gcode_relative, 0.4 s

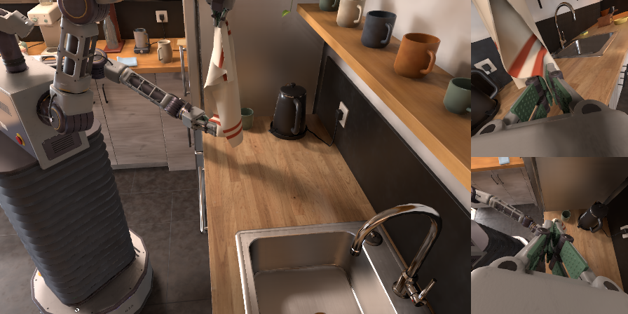R 462 -538 606, 45 47 -76, 47 -85 -24, 2. L 494 -469 151, 0 -100 -8, -100 0 -7, 2. Camera -359 -1255 898, 62 49 -61, 63 -78 1

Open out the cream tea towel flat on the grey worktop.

T1 G91 G1 X-16.0 Y-25.9 Z-18.8 A-2.5 B-2.6 C3.3 S0.0
T2 G91 G1 X7.3 Y9.4 Z16.5 A0.4 B-6.2 C0.9 S0.0
